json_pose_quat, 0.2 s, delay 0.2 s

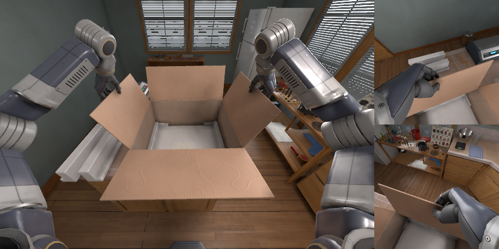R 630 -279 1359, 46 28 -84, 2 -95 -31, 0, tips 16 49 122, 21 63 124, 4 63 125, -13 63 121, -28 84 109. L 621 293 1358, 47 -26 -84, 2 -95 31, 7, tips 16 -54 120, 21 -84 128, 4 -67 125, -12 -76 122, -28 -81 110. Base. Head 0 41. Camera 121 0 1612, 75 0 -66, 0 -100 0
{"right": {"position": [0.630, -0.279, 1.359], "rotation": [0.154, -0.959, 0.030, -0.237], "gripper": 0.000, "thumb": [0.016, 0.049, 0.122], "index": [0.021, 0.063, 0.124], "middle": [0.004, 0.063, 0.125], "ring": [-0.013, 0.063, 0.121], "little": [-0.028, 0.084, 0.109]}, "left": {"position": [0.621, 0.293, 1.358], "rotation": [0.149, 0.958, 0.046, 0.240], "gripper": 0.007, "thumb": [0.016, -0.054, 0.120], "index": [0.021, -0.084, 0.128], "middle": [0.004, -0.067, 0.125], "ring": [-0.012, -0.076, 0.122], "little": [-0.028, -0.081, 0.110]}, "base": [0.000, 0.000, 0.000], "head": [0.001, 0.721]}

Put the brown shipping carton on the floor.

{"right": {"position": [0.629, -0.279, 1.374], "thumb": [0.018, 0.067, 0.112], "index": [0.020, 0.053, 0.121], "middle": [0.004, 0.057, 0.122], "ring": [-0.012, 0.061, 0.120]}, "left": {"position": [0.621, 0.293, 1.372], "rotation": [0.149, 0.958, 0.047, 0.240], "gripper": 0.000, "thumb": [0.017, -0.063, 0.115], "index": [0.021, -0.085, 0.129], "middle": [0.004, -0.056, 0.121]}, "head": [0.001, 0.720]}
